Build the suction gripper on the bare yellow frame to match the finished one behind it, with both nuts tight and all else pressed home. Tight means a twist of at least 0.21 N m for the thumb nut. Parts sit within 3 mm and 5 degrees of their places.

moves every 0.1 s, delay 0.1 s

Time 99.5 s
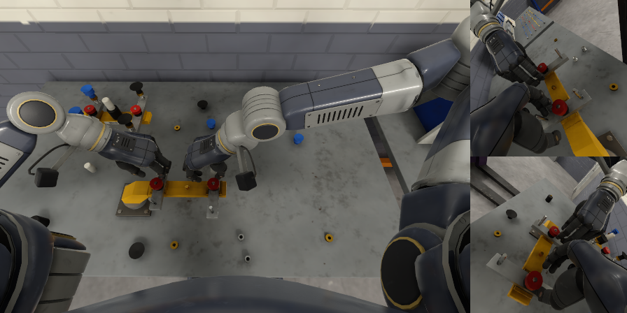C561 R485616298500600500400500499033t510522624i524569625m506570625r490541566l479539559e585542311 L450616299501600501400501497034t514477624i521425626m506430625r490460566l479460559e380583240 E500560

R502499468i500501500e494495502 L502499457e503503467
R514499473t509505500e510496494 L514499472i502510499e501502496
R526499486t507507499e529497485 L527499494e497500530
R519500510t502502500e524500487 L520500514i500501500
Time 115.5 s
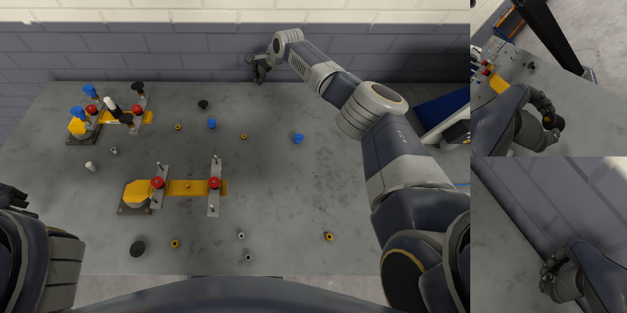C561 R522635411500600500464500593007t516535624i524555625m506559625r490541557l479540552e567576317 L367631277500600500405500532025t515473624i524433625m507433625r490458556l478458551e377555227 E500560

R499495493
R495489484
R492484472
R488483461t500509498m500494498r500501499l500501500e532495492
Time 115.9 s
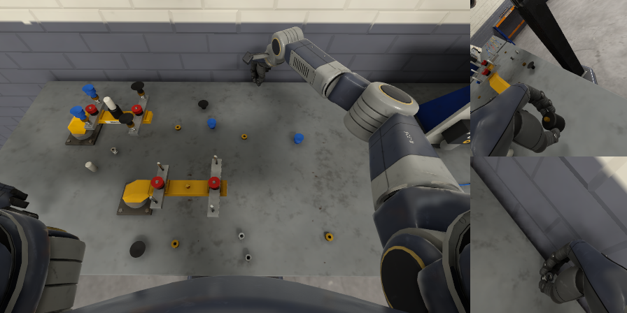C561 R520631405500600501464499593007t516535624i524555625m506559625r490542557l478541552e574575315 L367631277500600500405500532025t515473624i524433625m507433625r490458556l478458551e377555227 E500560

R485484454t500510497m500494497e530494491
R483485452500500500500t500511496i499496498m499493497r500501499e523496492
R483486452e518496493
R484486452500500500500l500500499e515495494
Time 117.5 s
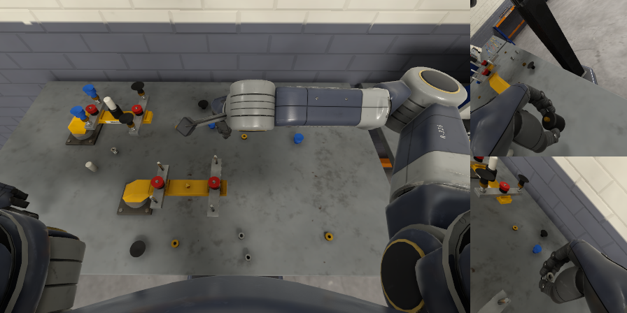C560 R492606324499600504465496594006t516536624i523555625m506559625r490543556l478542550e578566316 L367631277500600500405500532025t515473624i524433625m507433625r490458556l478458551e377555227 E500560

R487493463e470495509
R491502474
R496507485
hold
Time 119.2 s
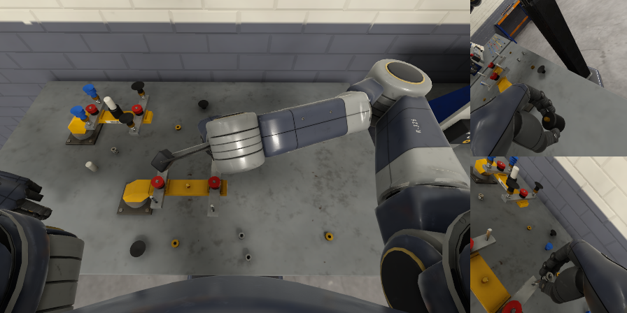C560 R488606312500600503465497594006t516536624i524554626m506559625r490543556l478542550e569565319 L385623280499600500405499530025t515473624i524433625m507433625r490458556l478458551e379548223 E500560

L553483508501497499500e502490499
L553483508501497499500e501491503
L552482508e500491507
L552482508500498500500e499491512
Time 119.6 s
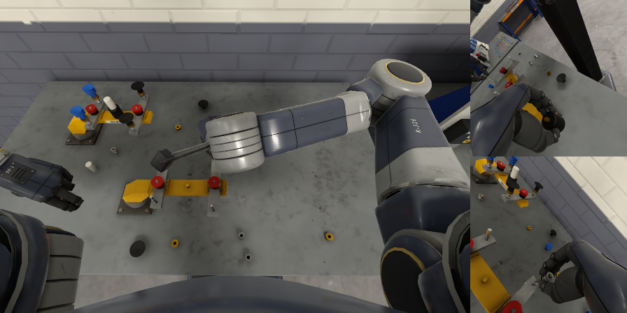C560 R488606312500600503465497594006t516536624i524554626m506559625r490543556l478542550e569566319 L407616285499600500403499526025t515473624i524433625m507433625r490458556l478458551e379543223 E500560

L552482508500498500500e498492515
L553482509500497499500e498491520
R501502499 L553483509500497499500e496498524
R502505499 L553483508e495505529
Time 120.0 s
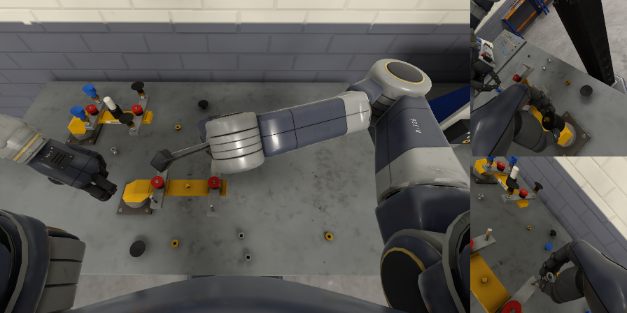C560 R488606312500600503465497593006t516536624i524554626m506559625r490543556l478542550e569566319 L430609289499600499403499523025t515473624i524433625m507433625r490458556l478458551e378540232 E500560

R502504500 L553483508501498500500e497503534
R501502499 L554484509501497500500e498506541
R501501499 L554487509500497499500e501505548
R501501499 L553494508500498499500e504508553
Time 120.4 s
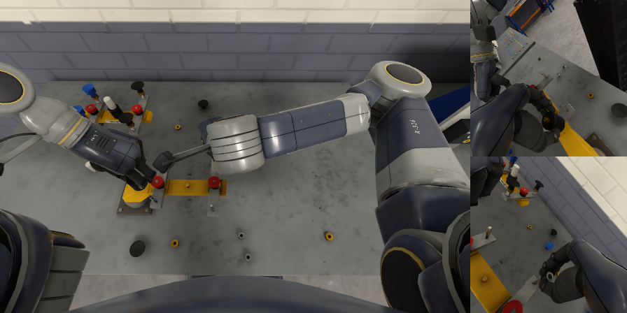C560 R488608313500600503465497593006t516536624i524554626m506559625r490543556l478542550e569566319 L452602293498600499402498520025t515473624i524433625m507433625r490458556l478458551e377541249 E500560

R501501499 L546510507501498499500t501490498i500505499m499506498r499499499e508511550
R501502499 L536524506501498499500e510509542
R501502499 L521527503500498500500
R501502498 L509523501
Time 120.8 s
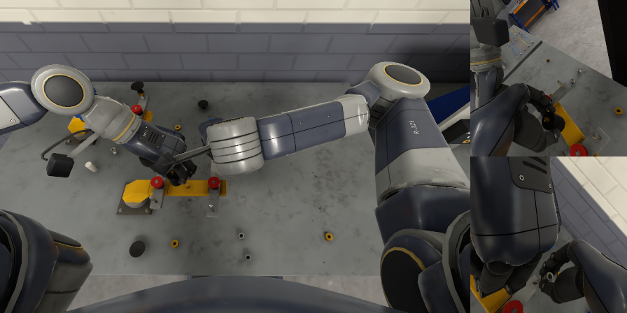C561 R488609312500600503465497593006t516536624i524554626m506559625r490543556l478542550e569567318 L470608296499600498401499517025t515473624i524433625m506433625r489457556l478458551e380544267 E500560

R501502498 L502514500
R501502499
R501501499i499497498m500492496
hold
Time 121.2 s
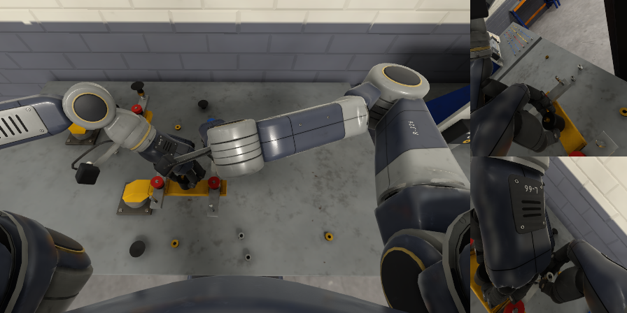C560 R488610312500600503465497593006t516536624i524554626m506559625r490543556l478542550e569567318 L471613297499600498401499516025t515473624i524433625m506433625r489457556l478458551e380546268 E500560

R501500499 L501499499501500500500
hold
hold
R501506499 L501502499
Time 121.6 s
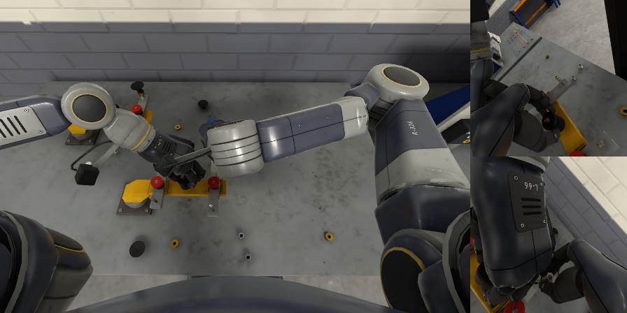C560 R488610312500600503465497593006t515536624i524554625m506559625r490543556l478542550e569567318 L471613297499600499401499516025t515473624i524433625m506433625r489457556l478458551e380546268 E500560

R501512499 L502504499499500500500
R501513499 L501504499
R501512499
R501510499 L501501499
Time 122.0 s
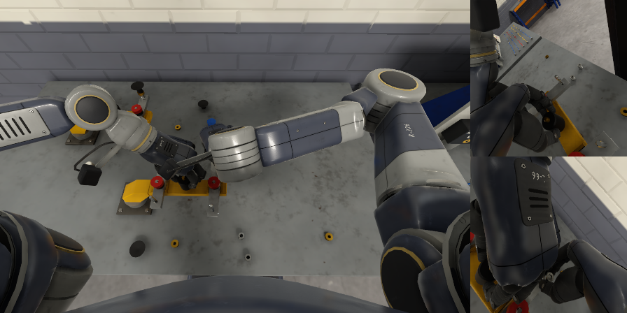C561 R488615312500600503465497593006t516536624i524554625m506559625r490543556l478542550e569571318 L471614297499600498401499516025t515473624i524433625m506433625r489457556l478458551e380547268 E500560

R501507499t499508498i499498500m500494498e502499500 L501501499
R501504498t500503499i500499500m500498499e501499500 L501501499
Rt500499500i500501500m500501500 L501501499
R501500499t500498500i500502500m500502500 L501502499
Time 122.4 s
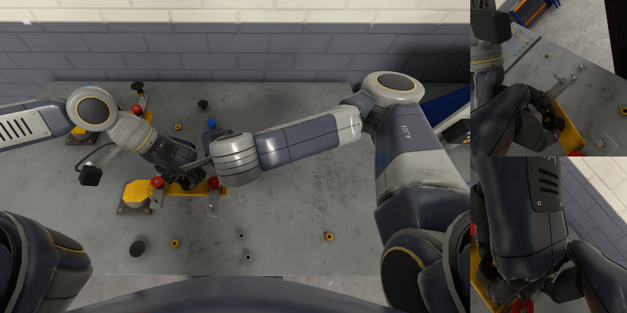C560 R488618312500600503465497594007t515535624i524554625m506560625r490543556l478542550e570571318 L471615297499600498401499516025t515473624i524433625m506433625r489457556l478458551e380548269 E500560

R501498499t500497500i500504500m500503500 L501502499t499490498m500505498
R501486499t500496500i500504500m500504500 L501502499
R500473500501499500500t500493500i501511500m500507500r500500503l501498504 L501502499
R498467508500496500500t500495500i500509500m500504500r500499503l500499503
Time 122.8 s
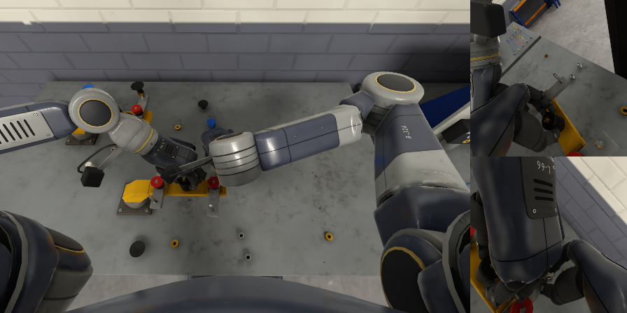C560 R488614312499600503465497593015t515531624i524558625m506563625r490543556l478542551e569569318 L471616297499600498401499516025t514473624i524434625m506433625r489457556l478458551e380548269 E500560

R495470518499492500500r500498507l501498506e512482500 L500500499
R490485532500488500500r500499503l501499503
R486501542500486500500l501500502 L501500499
R486510547499486500500r500500502l500500502
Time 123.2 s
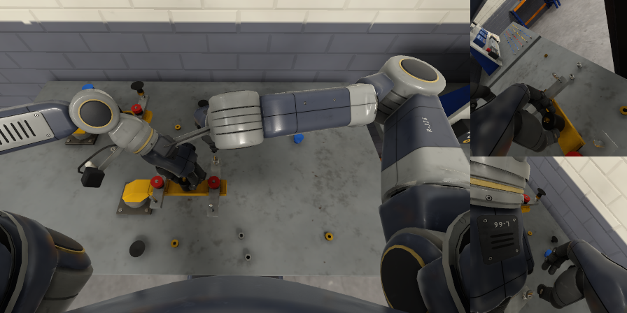C560 R484604323500600503452497588025t515527624i524567625m506567625r490541562l478539556e574565318 L471616297499600498401499516025t514473624i524434625m506433625r489457556l478458551e380548269 E500560

R486513549500485501500r500501503e505508497
R485514549500485501500r500500502e500507499
R485514548500486500500r500500502l501500502e492508501 Lt501490498
R483516546500486500500e483509503
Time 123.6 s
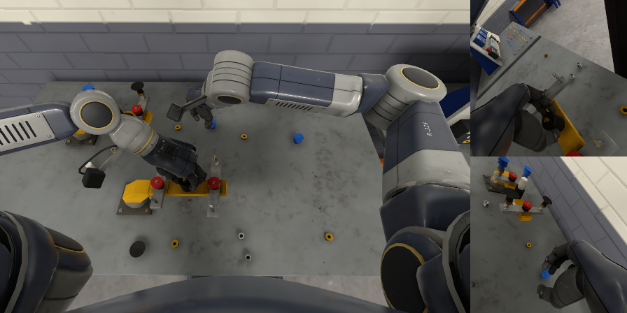C560 R478610341499600502436498577025t515527624i524567625m506567625r490541564l478539558e574567317 L471617297499600498401499516025t514473624i524434625m506433625r489457556l478458551e380549269 E500560

R481518545500485501500e477508504
R477521543500485501500r500499501
R473524538501485500500
R468530523501485500500
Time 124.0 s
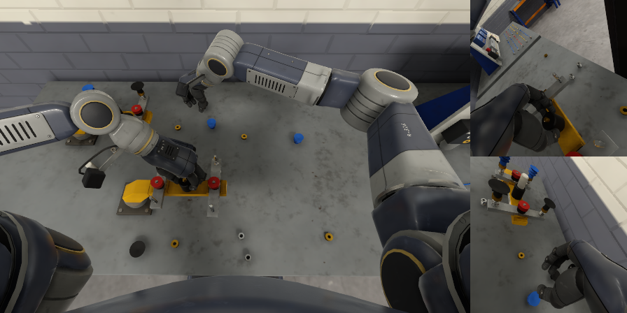C561 R468618363500600500419500559025t515527624i524567625m506567625r490541565l479539559e559572319 L471616296499600498401499516025t515473624i524434625m506433625r489457556l478458551e380549269 E500560

R464533508500486500500
R464534495500486500500
R467533487501487500500
R478529487501490500500
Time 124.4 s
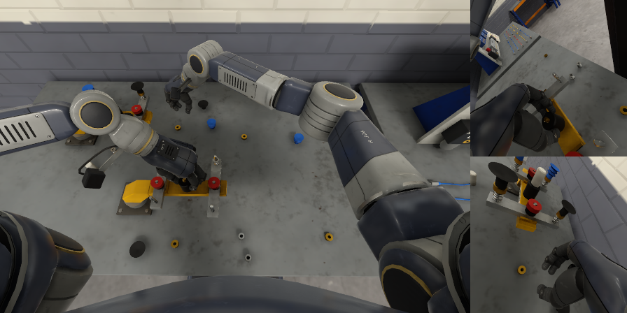C561 R453632366500600500408500540025t515527624i524567625m506567625r490540566l479539559e541578316 L471616296499600498401499516025t515473624i524434625m506433625r489457556l478458551e380549269 E500560

R489522492500493500500
R497512496
R500504498
R501500498 L501499499
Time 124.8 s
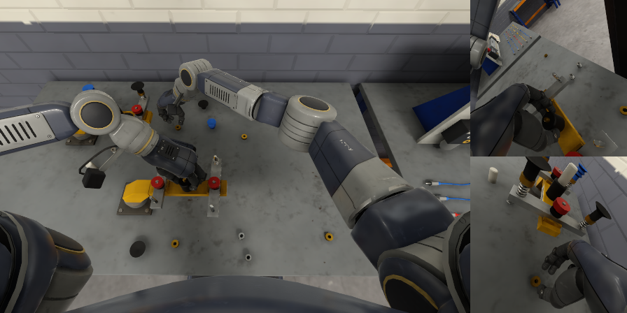C561 R448640364500600500405500532025t515527624i524567625m506567625r490540566l479539559e537581314 L471616296499600498401499516025t515473624i524434625m506433625r489457556l478458551e381549269 E500560

hold
hold
hold
Rt500499500i500502501
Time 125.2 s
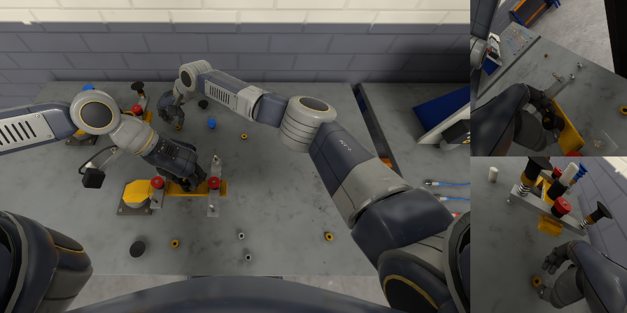C561 R448640364500600500405500533025t515527624i524567625m506567625r490540566l479539559e537581314 L471616296499600498401499516025t515473624i524434625m506433625r489457556l478458551e380549269 E500560

Rt499491502i498512503m499492494
Rt500477502i496525502m499479476
Rt500468500i496529500m500478460 Lt502490498
Rt501471497i494526496m501487459
Rt500481496i494515496m501499475
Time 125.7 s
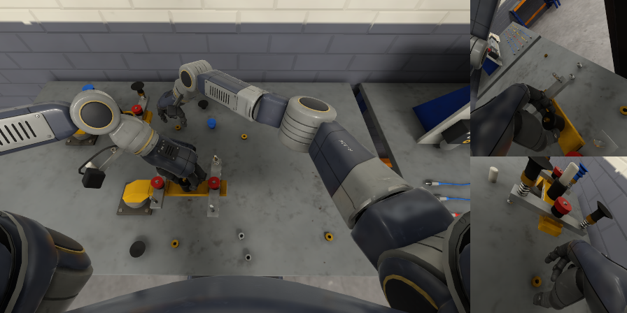C561 R448640364500600500405500533054t515501626i520595627m506544593r490540566l479539559e537581314 L471616296499600498401499516025t515473625i524433625m506433625r489457556l478458551e380549269 E500560

Rm500500489
Ri498502499m500500496
Rt500499500
Rt500511502i500495502
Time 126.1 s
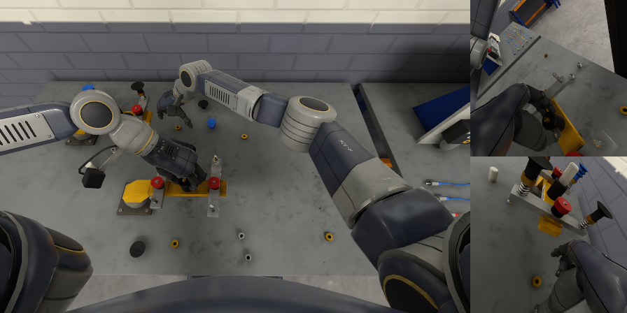C561 R448640364500600500405500533072t515488623i515605624m506544575r490540566l479539559e537581314 L471616296499600498401499516025t516473625i524433625m506433625r489457556l478458551e380549269 E500560

R501500499t500516501i500487502
R501502499t500515499i500484499
R501503498t500510494i500488496
R501504498t500510488i500490487
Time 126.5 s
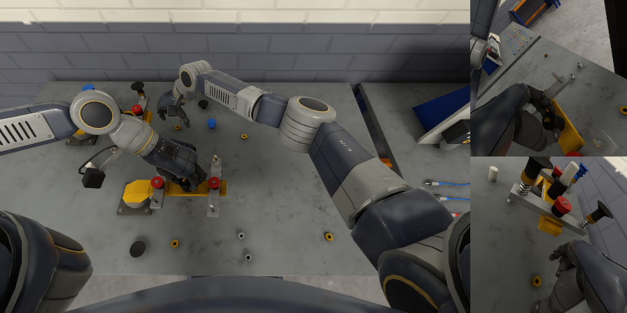C561 R448641364500600500405500532048t515504623i515590625m506544574r490540566l479539559e537582313 L471616296499600498401499516025t516473625i524433625m506433625r489457556l478458551e380549269 E500560

R501505498t501511485i501489484
R501505498t501511487i501490487 Lt500490497i499505498m500505499
R501506499t501511493i501490494
R501506499t500501499i500501502m500500499
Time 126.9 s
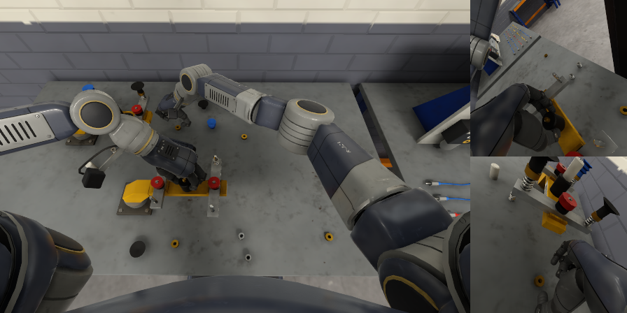C561 R448643363500600500405500532028t516517608i516576608m506544574r490540566l479539559e536583313 L471616296499600498401499516025t516473624i524433625m506433625r489457556l478458551e380549269 E500560

R501507499t500500499i500499500m500499500
R501507499t500502500i500497499e498500498
R501508498i500499498
R501508498i500497499
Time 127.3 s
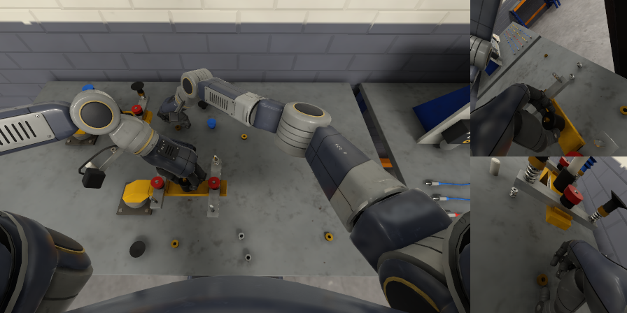C561 R448646363500600500405500533024t516519607i516574608m506543574r490540566l479539559e535584312 L471616297499600498401499516025t515473624i524433625m506433625r489457556l478458551e380549269 E500560

R501509498t500499499i500498499m500501500
R502508499t500497500i500499500
R501504499t501506500i501492501
R501501499t501510500i501489501
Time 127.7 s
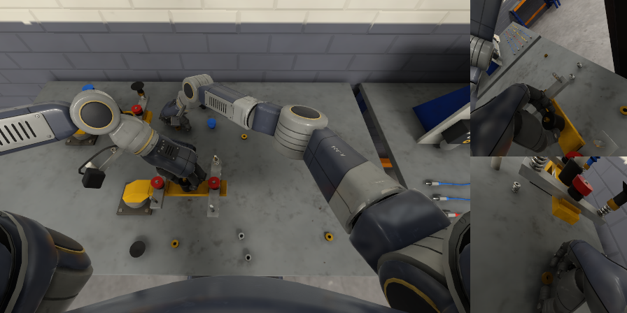C561 R448651363500600500405500532022t516520606i517571607m506544574r490540566l479539559e534585311 L471616296499600498401499516025t515473624i524433625m506433625r489457556l478458551e380549269 E500560

R501500498t501511500i501488500
Rt501508500i501494500
Rt500504500
Rt500495499i501498499m500500499
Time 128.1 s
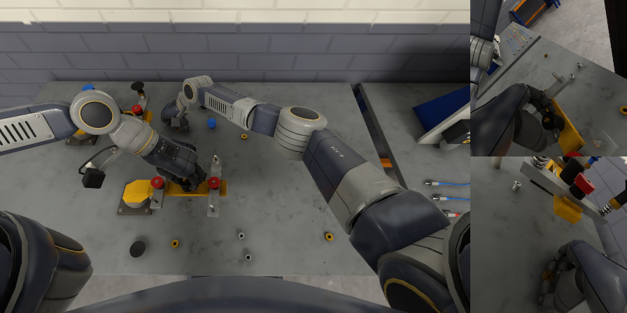C561 R447651363500600500405500533007t517531607i518561608m506544574r490540566l479539559e534585311 L471616297499600498401499516025t515473624i524433625m506433625r489457556l478458551e380549269 E500560

Rt500497498i501495497m500500497r500500497l500500497
R501501499
Rt500504499i500495499m500500497r500500497
Ri500497500m500500497r500500497l501501498
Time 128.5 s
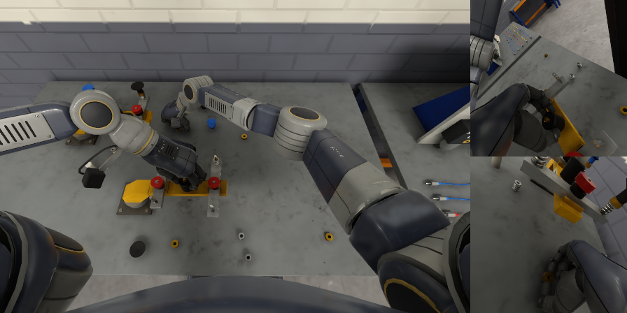C561 R447651363500600500405500533009t517527606i519558606m506544572r490540563l479539557e534585311 L471616297499600498401499516025t515473624i524433625m506433625r489457556l478458551e380549269 E500560

R502497498t500504499m500500497l501501498
R502495499t500502498m500500497r500500497l501501498
R501492499t500502498i501495498m500500497r500500497l500500498
R501488499m500500497l500500498 Lt499491498i499505499
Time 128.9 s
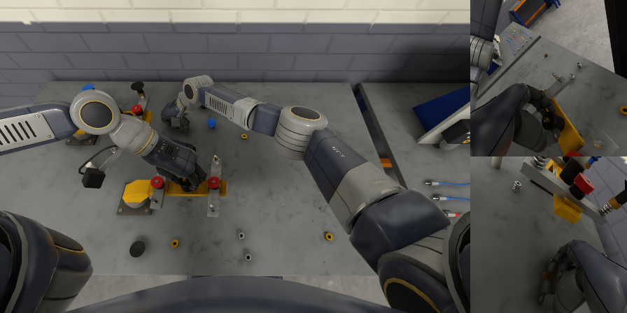C561 R448650363500600500405500533007t517530606i518559608m506544568r490540560l479541555e534585312 L471616297499600498401499516025t515473624i524433625m506433625r489457556l478458551e380549269 E500560

R501484499m500500497r500501497l500500498
R501482499
R500483498m500501498l500501498
R501485499
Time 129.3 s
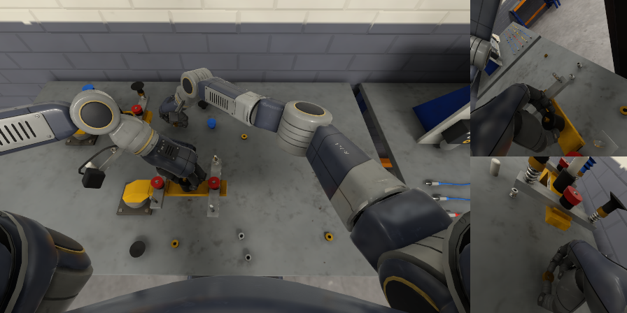C561 R447644363500600500405500533007t517530606i518559608m506544564r490541557l479541552e536582313 L471616296499600498401499516025t514473624i524433625m506433625r489457556l478458551e380549269 E500560

R501489499m500501498r500501499
R501494499
R501497498
Rr499502499
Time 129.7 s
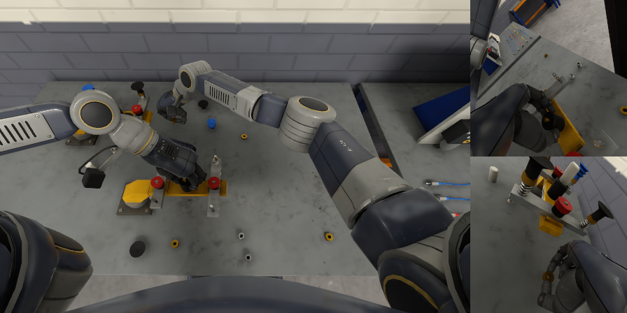C561 R447640363500600500405500533008t517530606i518559608m506545562r490542556l478541551e537581314 L471616296499600498401499516025t514473624i524433625m506433625r489457556l478458551e380549269 E500560

hold
Lt501490498m500506498
Rt501503498i501494497m500500501 L501500499t502488498i499506499m500507498
Rt501505497i501492496 L501503499t502488497m500507497
L501505499
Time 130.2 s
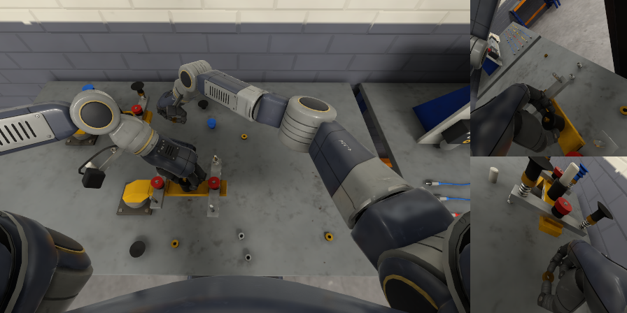C561 R447640363500600500405500533007t518530606i518559608m506545562r490543556l478542551e537581314 L471616296499600498401499516025t515473624i524433625m506433625r489457556l478458551e380549269 E500560

Rt500507497i502490496 L501505499
Rm500500499 L500505499t500487497m500506498
Rt500506496i502489495 L500506499
L500506499
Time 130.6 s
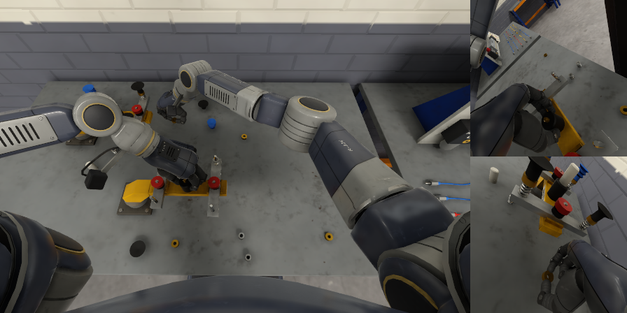C560 R447640364500600500405500533007t518531607i519559609m506545563r490543556l478542551e537581314 L471618297499600499401499516025t515473624i524434625m506434624r489457556l478458551e380550269 E500560

L500506499500500500500
L500505499t500492498i499504499m500503499
L500504499t500498500i500501500m500501500
L500502499t500501500i500499500m500499500
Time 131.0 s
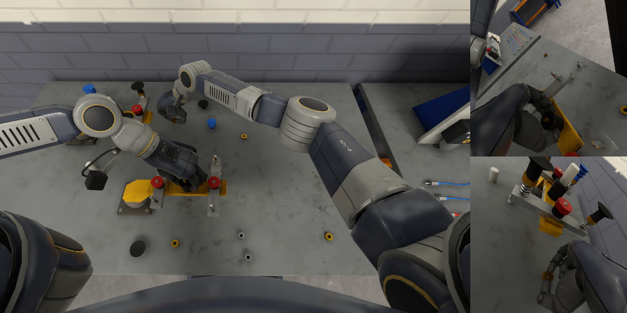C560 R447640364500600500405500533007t519531607i518559609m506545562r490543556l478542551e537581314 L471618297500600499401500516025t515474624i524434625m506433624r489457556l478458551e380550269 E500560

L500501499t500502500i500497500m500498500e502497502
L500495499t500503500i500496500m500497500
L501483499t500505500i500494500m500495500r500500501l500500501
R502495498 L499471499500499500500t500501500i500499500m500498500r500501502
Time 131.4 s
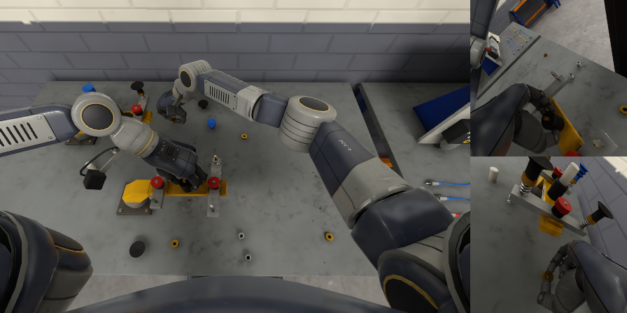C561 R447640363500600500405500533007t519531607i518559609m506545562r490543556l478542551e537581314 L471615296499600498401500516033t515477624i524429625m506430624r489457556l478458551e380548268 E500560

R503483497e506491504 L491463501500496500500m500500501r500502504l501502503e496484481
R506471493e514486507 L481464505500493500500t500499500i500501500m500501501r500501504l502503504e494485471
R512462485501500501500e526486509 L468476509500492500500l501502505e492496464
R519462475e536488508 L458491511500493500500r500500502l500500503e491506463
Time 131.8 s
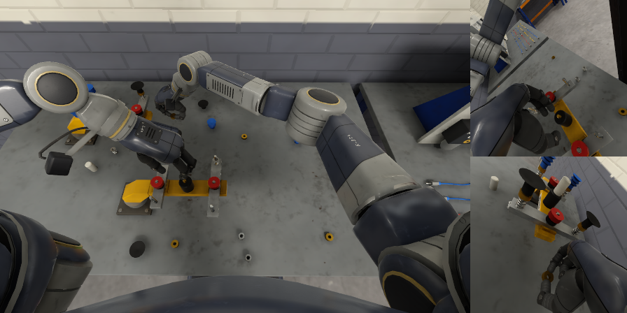C561 R450629360499600501405499532007t519531607i518559609m506545562r490543556l478542551e544576317 L462601299500600499400500508033t515477624i524429625m506429625r490459561l479461555e378543256 E500560

R525469467e541491505 L454504513500493500500m500499500r500500502l500500503e493511466
R529476463e541494502 L453511514500493500500e495511471
R532482461e541497498 L453513514500492501500r500500502e497512476
R533485460e539498495 L453513514500492501500r500500502l501500501e499511481
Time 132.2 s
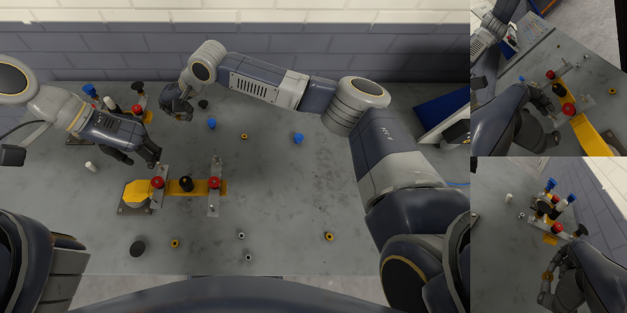C561 R462618346499600501405499533007t519531607i518559609m506545562r490543556l478542551e563574318 L441605305500600499400500496034t515477624i524429625m506428625r490459563l478461558e376548242 E500560

R533487458t498506496i502489494e537498493 L453514513500492501500l501500501e500511484
R533487458e535498492 L454514512500492501500r500500502e500510489
R532487459e533499490 L454513513501493501500l500500501e501509494
R532488460e532498489 L454513514501493501500r500501501e500509498
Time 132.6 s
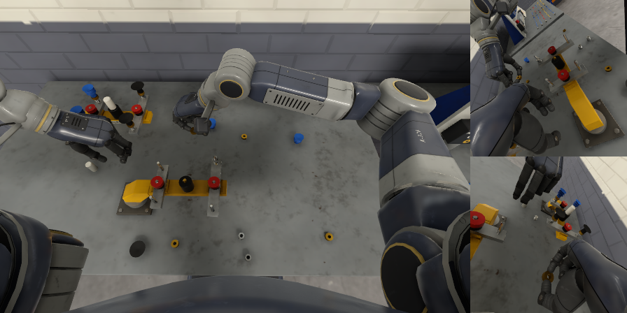C560 R474613331499600501406499533007t518531607i518559609m506545562r490543556l478542551e575573316 L423610310500600499401500486034t515477624i524429625m506428625r490459565l479461559e376552237 E500560

R531488461500500500500e530497488 L454514514500493501500e499509502
R528491465e526498488 L455514514500493500500r500501501e499509505
R520499474499500500500 L455515514500492500500e499509507
R511506484 L457518513500492501500e500512509
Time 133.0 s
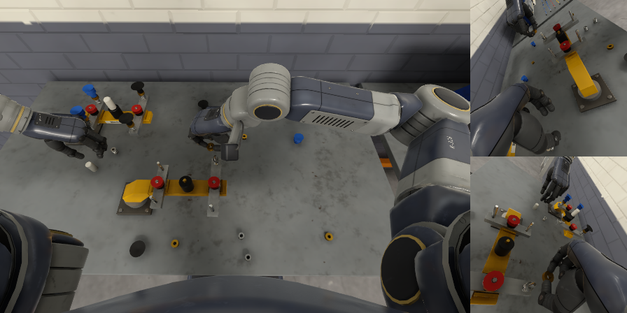C560 R487610315498600502406498533007t517531607i518559609m506545562r490543556l478542551e590573310 L400618317501600499404501474034t515477624i524429625m506428625r490460566l478461560e375557238 E500560

R505506493 L464524511500493501500e500514510
L473528508501494501500e501516507
L485526503501495501500e501515503
L495519500e501510501
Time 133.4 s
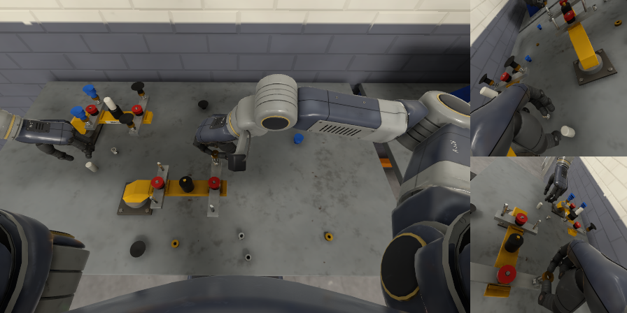C560 R489612313499600501406499533007t517531607i518559609m506545562r490543556l478542551e592574309 L388630320501600500406501465034t515477624i524429625m506428625r490460566l478461560e376564241 E500560

L500509499500499501500
L501501499
hold
hold
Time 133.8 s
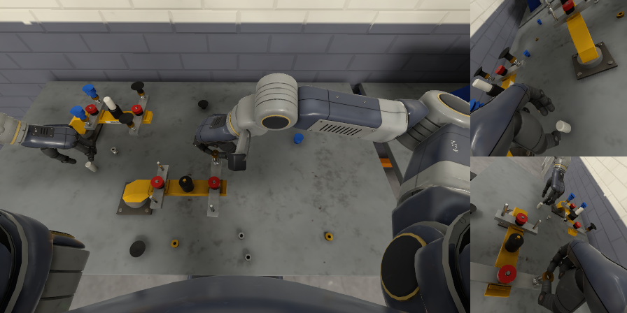C560 R489611313499600501406499533007t517531607i518559609m506545562r490543556l478542551e592574309 L387632320500600500407500464034t515477624i524429625m506428625r490460566l478461560e376565241 E500560

hold
hold
R501499499 L501498499
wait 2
R501502499 L501506499
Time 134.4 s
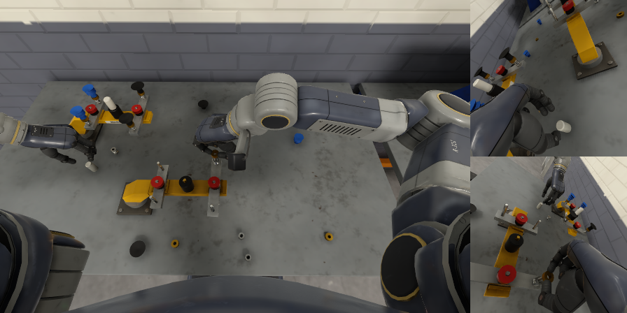C560 R489611313499600501406499533007t517531607i518559609m506545562r490543556l478542551e591574309 L387632320500600500407500464034t515477624i524429625m506428625r490460566l478461560e376565241 E500560

R500504500 L501514499
R500504500 L501519499
R500503499 L501519499
L501515499e501506504
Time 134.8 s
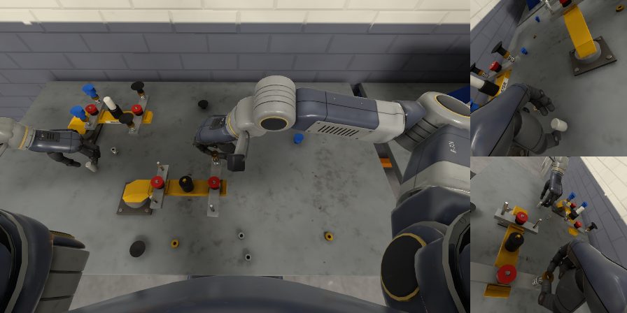C560 R488613313499600501406499533007t517531607i518559609m506545562r490543556l478542551e591574309 L387638320500600500407500464034t515477624i524429625m506428625r490460566l478461560e376568241 E500560

R501501499 L501510499t500496500i500503500m500504500
R501501499 L500505499t500495500i500504500
R501501499 L501502499m500505500
R501501499 L501501499t500496500i500504500m500505500
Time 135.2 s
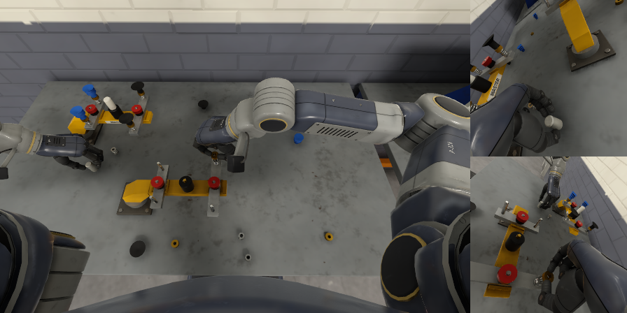C560 R488614313499600501406499533007t517531607i518559609m506545562r490543556l478542551e591575309 L387643320500600500407500464026t515473624i524432625m506432625r490460566l478461560e376571242 E500560

R501502499 Lt500496500i500504500m500505500
R501503499 Li500504500m500505500
R501502499 Lt500496500i500504500m500505500
R501501499 Lt500496500i500504500m500505500
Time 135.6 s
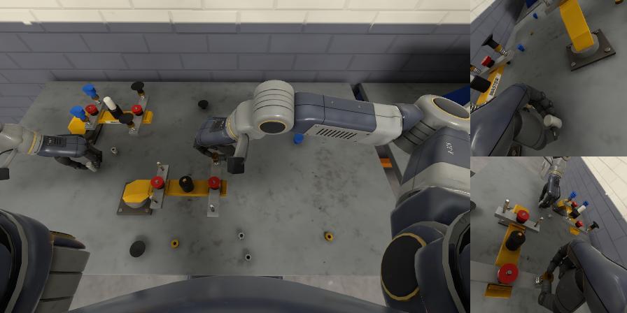C560 R488615313499600501406499533007t517531607i518559609m506545562r490543556l478542551e591576308 L387643320500600500407500464017t515469624i524437625m506438625r490460566l478461560e376571242 E500560

Lt500496500i500504500m500505500
L501496499t500501500i500504500m500499500
L501492499t500496499i500501500m500502499
L501486499t501490497i499502499m500504498r500500498l500500498
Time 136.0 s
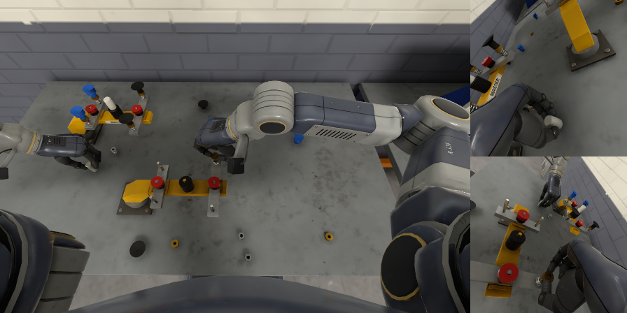C560 R488615313499600501406499533007t517531607i518559609m506545562r490543556l478542551e591576308 L387642320500600500407500464015t515470625i524440626m506439626r490460566l478461560e376571242 E500560

L501482499t501487497i499503499m500506498r500500497l501500497
L501480499t501489497i499504498
L501481499i499505498r500500497l501499497e498487501
L501486499r500500497e499491500
